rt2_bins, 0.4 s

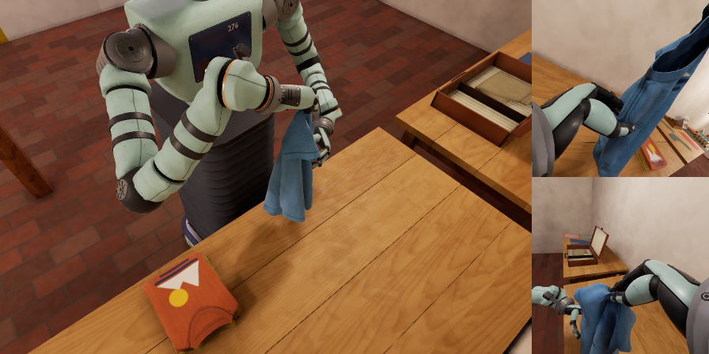R 393 -31 1252, -28 52 -81, 77 62 13, 0, tips 13 34 105, 18 42 105, 4 39 106. L 355 33 1016, -9 -99 -9, -100 9 0, 22, tips 13 -21 104, 18 -55 105, 4 -57 105. Base. Camera 755 -451 1713, -47 41 -78, 66 75 0

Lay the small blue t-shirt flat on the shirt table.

0 128 128 128 128 128 128 255 128 128 128 128 128 128 128 128 128 128 128 128 128 128 128 223 128 125 128 128 133 128 128 132 128 128 128 128
